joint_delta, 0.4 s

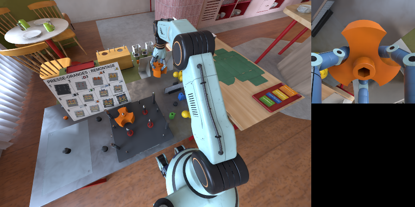R joints 8 43 56 1 72 -26, 621 -90 982, 0 0 -100, 95 30 0, 48, tips 0 -31 146, 28 17 146, -28 17 146. Torso joints 255. Base. Camera 38 183 1489, 49 -21 -85, -38 -92 0

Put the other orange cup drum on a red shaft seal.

R475388618497494573485t500521491i474484487m527484487 B500500500
